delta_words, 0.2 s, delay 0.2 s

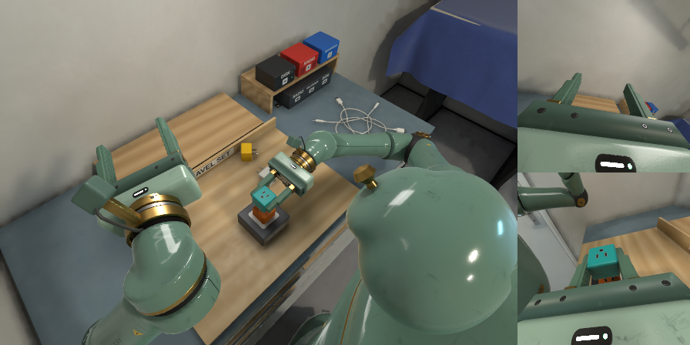R 18 598 371, -71 21 -67, -68 0 73, 43. L -168 299 279, -42 0 91, 88 -22 41, 77. Base. Camera 737, 1 80 60, 100 -1 0

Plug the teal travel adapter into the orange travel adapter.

R right 1 down 5 close 10 L right 0 B500500500
